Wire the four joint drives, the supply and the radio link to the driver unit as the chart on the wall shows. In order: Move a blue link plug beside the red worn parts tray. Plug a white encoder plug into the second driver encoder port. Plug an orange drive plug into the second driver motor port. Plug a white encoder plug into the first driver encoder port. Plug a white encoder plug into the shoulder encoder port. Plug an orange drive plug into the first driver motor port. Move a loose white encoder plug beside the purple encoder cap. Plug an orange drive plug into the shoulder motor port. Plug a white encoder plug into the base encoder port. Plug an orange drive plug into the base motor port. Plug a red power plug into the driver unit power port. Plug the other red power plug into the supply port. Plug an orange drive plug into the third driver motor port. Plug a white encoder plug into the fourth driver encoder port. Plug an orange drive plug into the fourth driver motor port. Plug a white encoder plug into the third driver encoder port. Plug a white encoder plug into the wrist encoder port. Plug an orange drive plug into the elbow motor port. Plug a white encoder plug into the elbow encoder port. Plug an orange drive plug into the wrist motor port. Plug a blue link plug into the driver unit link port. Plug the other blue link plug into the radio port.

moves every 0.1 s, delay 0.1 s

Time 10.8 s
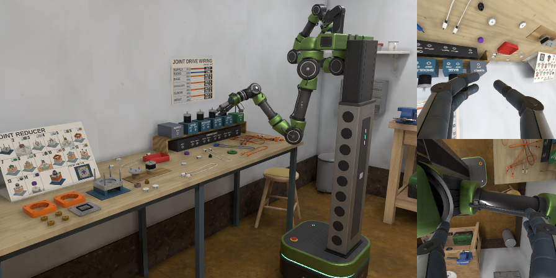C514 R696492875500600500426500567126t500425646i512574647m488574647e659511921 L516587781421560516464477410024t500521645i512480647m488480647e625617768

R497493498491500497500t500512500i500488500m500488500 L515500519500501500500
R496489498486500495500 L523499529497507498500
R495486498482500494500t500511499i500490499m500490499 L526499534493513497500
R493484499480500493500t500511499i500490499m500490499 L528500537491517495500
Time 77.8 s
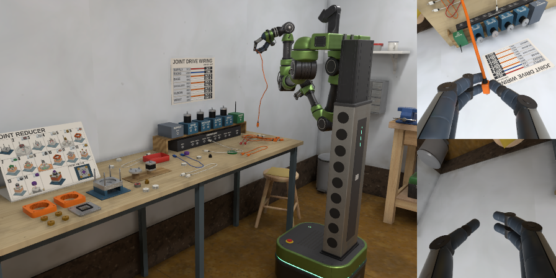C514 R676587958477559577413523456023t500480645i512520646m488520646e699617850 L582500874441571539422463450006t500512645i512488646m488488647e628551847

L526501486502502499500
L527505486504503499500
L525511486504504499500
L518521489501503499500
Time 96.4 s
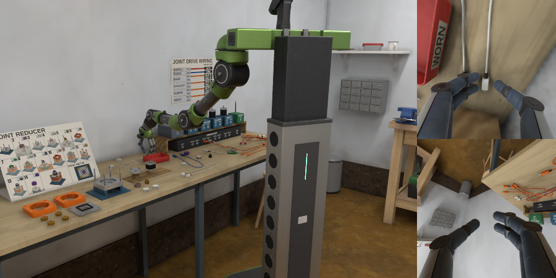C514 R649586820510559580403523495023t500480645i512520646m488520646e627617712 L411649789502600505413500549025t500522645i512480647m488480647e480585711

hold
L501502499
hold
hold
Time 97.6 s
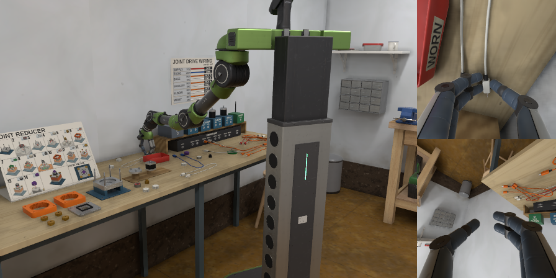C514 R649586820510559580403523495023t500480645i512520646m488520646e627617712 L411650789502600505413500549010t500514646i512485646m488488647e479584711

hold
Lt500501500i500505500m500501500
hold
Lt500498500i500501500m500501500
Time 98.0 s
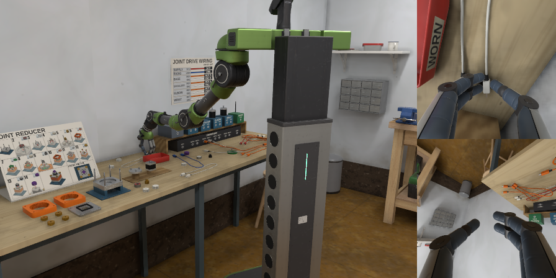C514 R649586820510559580403523495023t500480645i512520646m488520646e627617712 L411650789502600505413500549010t500515646i512489647m488487647e479584711

L500502498t500494498i500502499m500503499
Lt500491497i500504498m500506498
Li500505497m500506497
Li500507498m500507497
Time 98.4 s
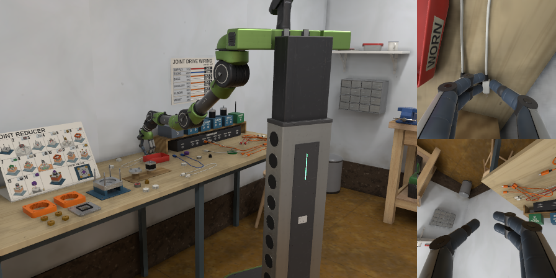C514 R649586820510559580403523495023t500480645i512520646m488520646e627617712 L411651789502600505413500548008t500513645i512489646m488488647e479584711

Lt500493497
Li500506498
hold
hold
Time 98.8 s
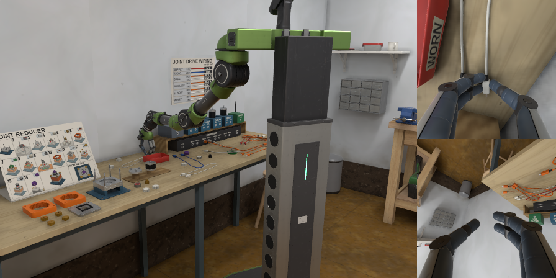C514 R649586820510559580403523495023t500480645i512520646m488520646e627617712 L411651789502600505413500549007t500513645i512489646m488488646e479584711

L500496498t500489495i500509497m500509496
L501490498t500486494i500511496m500511495
L500478498
L501467499501500500500m500512496
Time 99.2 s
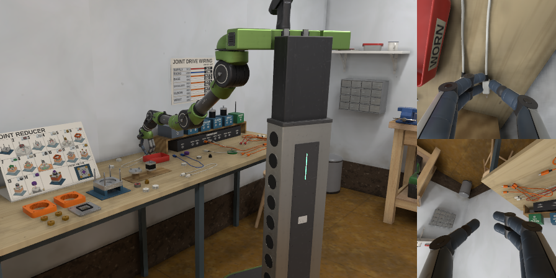C514 R649586820510559580403523495023t500480645i512520646m488520646e627617712 L411649789502600504413500548006t500512645i512489646m488488646e480584711

L501454499503498501500
L502446498506496501500
L503441498508495502500
L505439498509494501500
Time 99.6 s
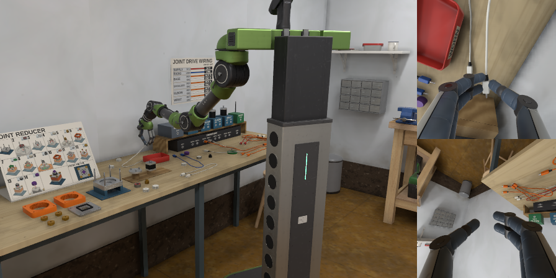C514 R649586820510559580403523495023t500480645i512520646m488520646e627617712 L411632788501600510411496546006t500512644i512489646m488488647e481587709

L508438500509495501500
L510438501509495501500
L511438503510495501500
L512437503510496500500
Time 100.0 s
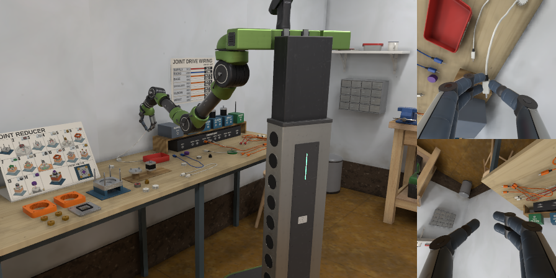C514 R649586820510559580403523495023t500480645i512520646m488520646e627617712 L413610789498598521408490539006t500512644i512489646m488488647e482589708

L513437503510496500500
L514438503510497500500
L514438503510497501500
L514438502511497501500
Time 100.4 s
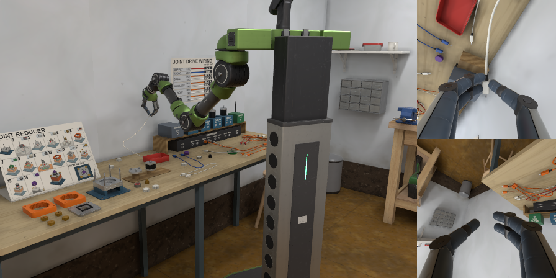C514 R649586820510559580403523495023t500480645i512520646m488520646e627617712 L418587791496594534407484533006t500512644i512489646m488488647e481587710

L513438502511497501500
L513438502511497501500
L511438501510497501500
L510438500510497501500
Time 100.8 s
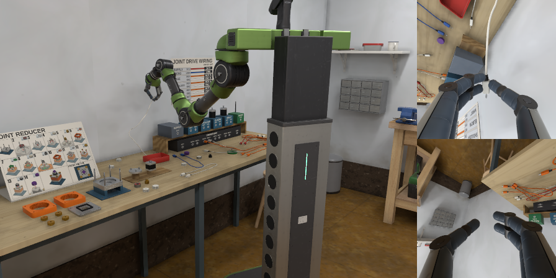C514 R649586820510559580403523495023t500480645i512520646m488520646e627617712 L422565792493588546406479526006t500512644i512489646m488488647e480582714

L507438498510497502500
L506438498510497502500
L504438497509497502500
L502437498507497502500
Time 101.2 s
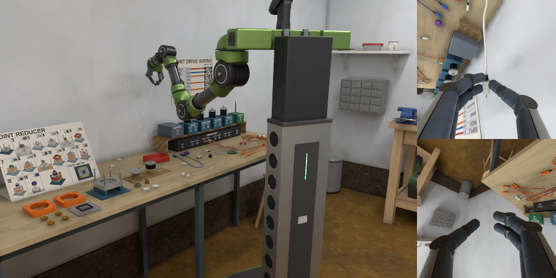C514 R649586820510559580403523495023t500480645i512520646m488520646e627617712 L425545792490583555405475520006t500512644i512489646m488488647e477574718

L501437497506497502500
L502438497505497502500
L504440495504497502500
L508443492504498502500
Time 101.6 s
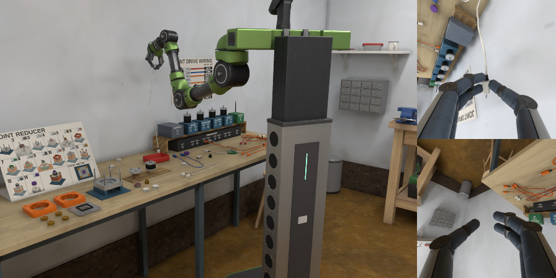C514 R649586820510559580403523495023t500480645i512520646m488520646e627617712 L425520792485577562405470514006t500512644i512489646m488488647e473561724

L514451487506498503500
L519461482507498504500
L521474480506498504500
L519483481504499503500
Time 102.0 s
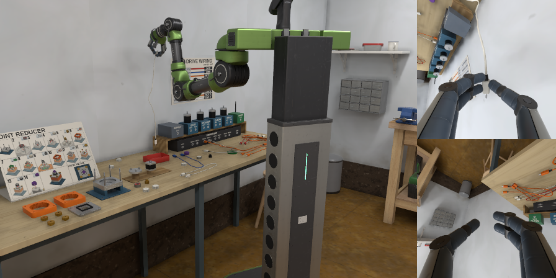C514 R649586820510559580403523495023t500480645i512520646m488520646e627617712 L430503787480572567406466509006t500512644i512489646m488488647e472551727

L514492487501499500500
L509496491499498499500
L509499491
L513499487500499500500
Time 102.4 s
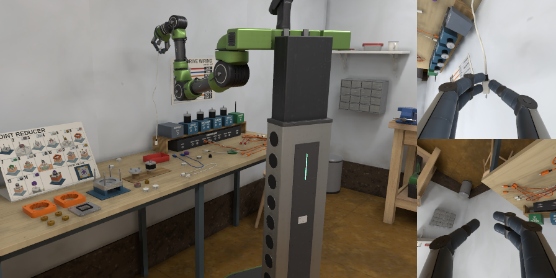C514 R649586820510559580403523495023t500480645i512520646m488520646e627617712 L435500783479571568406465507006t500512644i512489646m488488647e473551729

L518500482502499501500
L521499480503499501500
L519499482
L514499487501499500500
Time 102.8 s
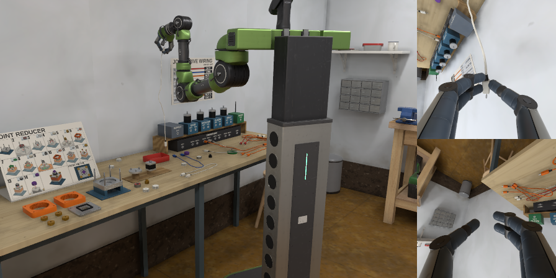C514 R649586820510559580403523495023t500480645i512520646m488520646e627617712 L441500777477569569407464505006t500512644i512489646m488488647e475553729

L508500492
hold
hold
hold
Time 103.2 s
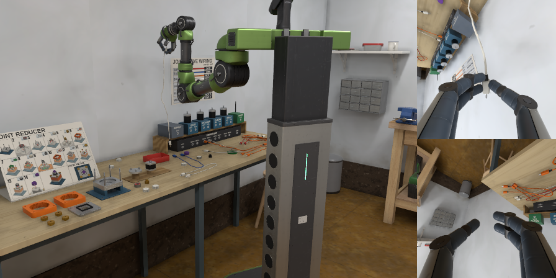C514 R649587820510559580403523495023t500480645i512520646m488520646e627617712 L443500775476568569407464504006t500512644i512489646m488488647e477554730

hold
hold
hold
hold
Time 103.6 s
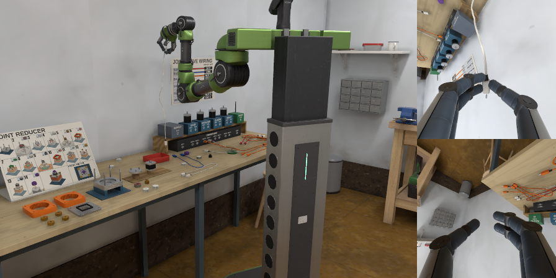C514 R649586820510559580403523495023t500480645i512520646m488520646e627617712 L443500775476568569407464504006t500512644i512489646m488488647e477554730

B500499500
B501495502
B503490504
B505483507
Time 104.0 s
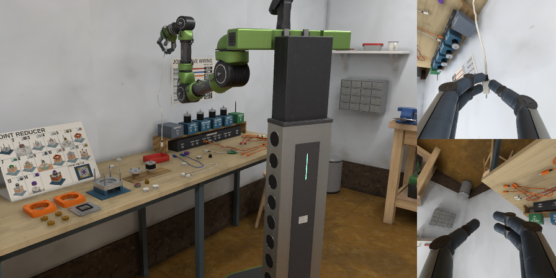C514 R649586821510559580403523494023t500480645i512520646m488520646e628617713 L443500775476568569407464503006t500512644i512489646m488488647e477554730

B507476509
B509470511
B511465513
B512460516
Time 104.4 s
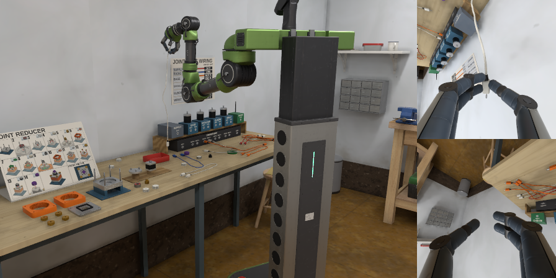C514 R653586830507559580403523492023t500480645i512520646m488520646e634617721 L449500778474568568407464501006t500512644i512489646m488488647e483554734

B513455518
B515451519
B517446521
B518442523
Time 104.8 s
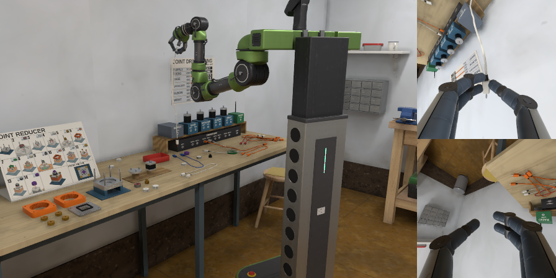C514 R660586848503559580404523486023t500480645i512520646m488520646e646617736 L459500784471568567407464495006t500512644i512489646m488488647e495554741

B518439524
B519437525
B521434526
B521432526
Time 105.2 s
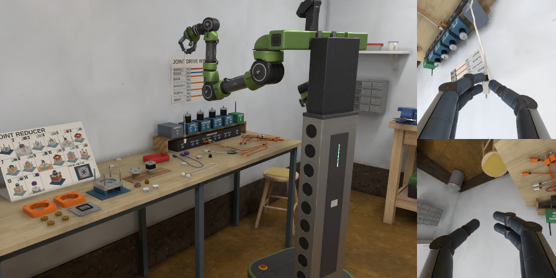C514 R667586872497559580405523479023t500480645i512520646m488520646e661617759 L471500793466568564407464488006t500512644i512489646m488488647e510554753

B521431526
L501499500 B521431527
B522431527
B522432527
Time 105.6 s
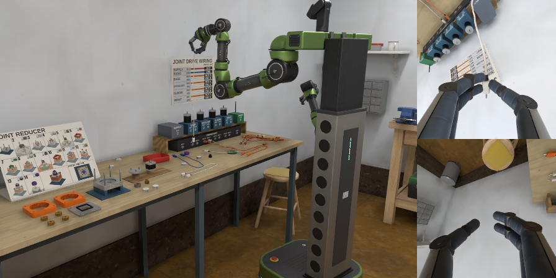C514 R673587899490559580407523471023t500480645i512520646m488520646e676617785 L484500805460568561409464481006t500512644i512489646m488488647e526554767

B521433526
B520435526
B519437525
B518440524
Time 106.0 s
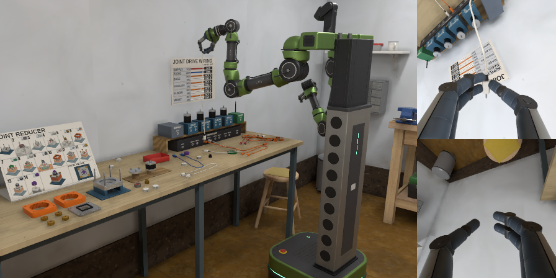C514 R676587926484560579410523464023t500480645i512520646m488520646e689617813 L496500817456568558410464474006t500512644i512489646m488488647e540554782

B517443522
B517447520
B515451519
B513456517
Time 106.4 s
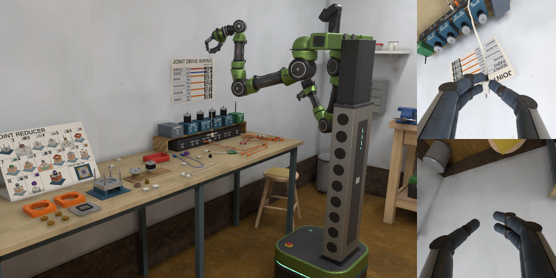C514 R678587948479559577412523458023t500480645i512520646m488520646e698617837 L505500828452568555412464468006t500512644i512489646m488488647e552554797

B512461515
B510466513
B508472511
B506478509
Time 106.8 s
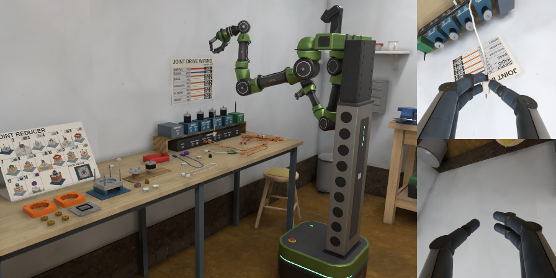C514 R678587963475560576414523454023t500480645i512520646m488520646e703617854 L511500835449568553414464464006t500512644i512489646m488488647e559554807

B505484506
B503491504
hold
hold
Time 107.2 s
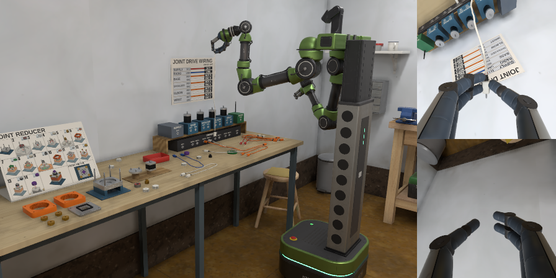C514 R678587969474560576415523453023t500480645i512520646m488520646e705617861 L512500838449568552415464462006t500512644i512489646m488488647e562554811

hold
hold
hold
hold
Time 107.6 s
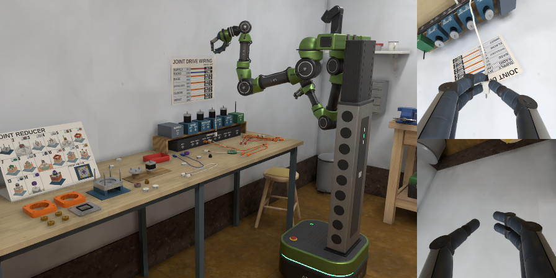C514 R677586968474559576415523453023t500480645i512520646m488520646e705617861 L512500836449568552415464462006t500512644i512489646m488488647e562554811

hold
hold
hold
hold
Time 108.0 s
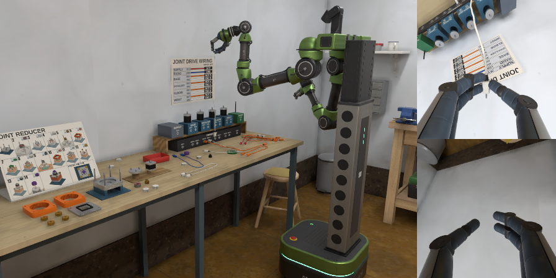C514 R677586968474559576415523453023t500480645i512520646m488520646e705617861 L512500837449568552414464462006t500512644i512489646m488488647e562554811

hold
hold
hold
hold
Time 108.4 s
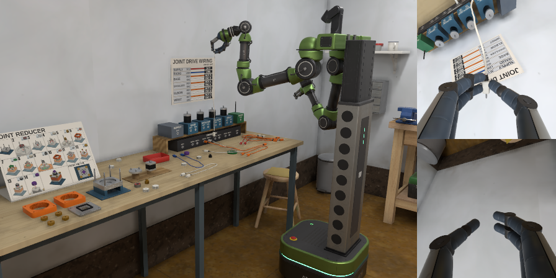C514 R677586968474559576415523453023t500480645i512520646m488520646e705617861 L512500837449568552414464462006t500512644i512489646m488488647e562554811

hold
hold
hold
hold
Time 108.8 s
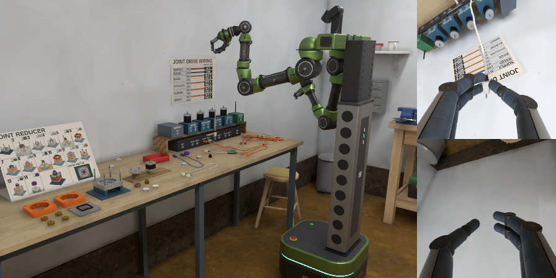C514 R677586968474559576415523453023t500480645i512520646m488520646e705617861 L512500837449568552414464462006t500512644i512489646m488488647e562554811

hold
hold
hold
L504499503500499500500
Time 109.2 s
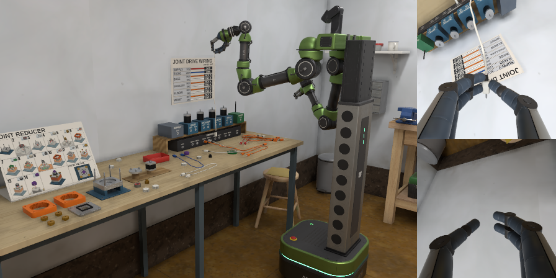C514 R677586968474559576415523453023t500480645i512520646m488520646e705617861 L512500837449568552414464462006t500512644i512489646m488488647e562554811

L507499508
L512499515
L516499520501500500500
L519499524501501500500
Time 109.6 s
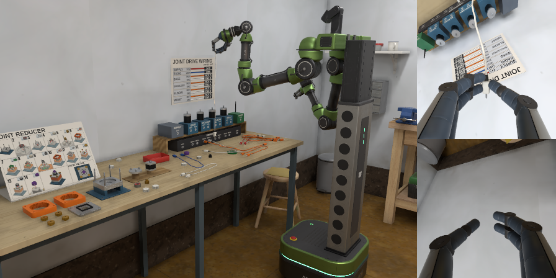C514 R677586968474559576415523453023t500480645i512520646m488520646e705617861 L514500841448568551415464462006t500512644i512489646m488488647e564554814

L519499525
L518499524501501499500
L518499523
L517499523501501499500
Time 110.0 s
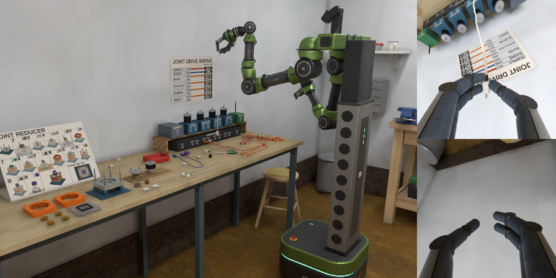C514 R677587968474559576415523453023t500480645i512520646m488520646e705617861 L521500850449568553414465462006t500512644i512489646m488488647e569554822

L517500523500501499500
L517502523500501498500
L518506524500501498500
L518515525499501497500
